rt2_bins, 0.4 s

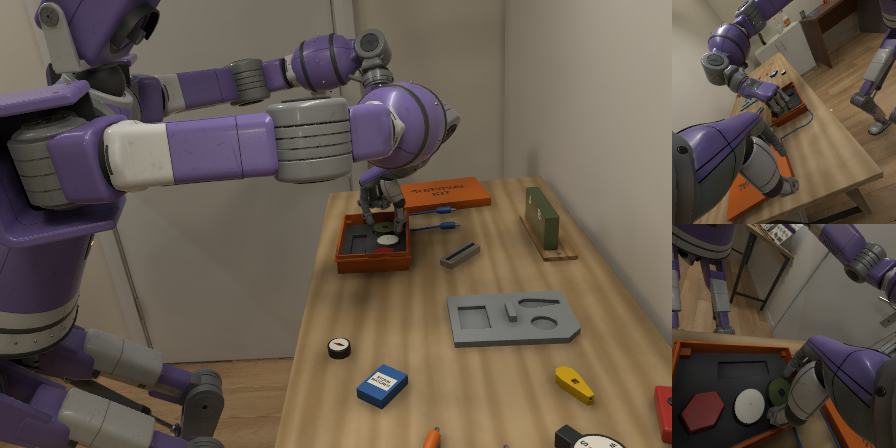R 529 -19 29, 1 0 -100, -55 84 0, 32, tips 15 14 124, 15 79 126, 6 44 71, -10 41 63. L 585 190 92, 0 0 -100, 15 99 0, 22, tips 16 -21 125, 15 -72 126, 7 -43 74, -10 -40 66. Base. Camera 307 -918 451, 14 90 -41, 97 -20 -11

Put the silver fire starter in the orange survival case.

0 128 128 130 128 128 128 172 128 129 128 128 128 128 128 128 129 128 128 128 128 128 128 128 128 128 198 128 128 128 128 128 128 128 128 128 128 128 128 128 128 128
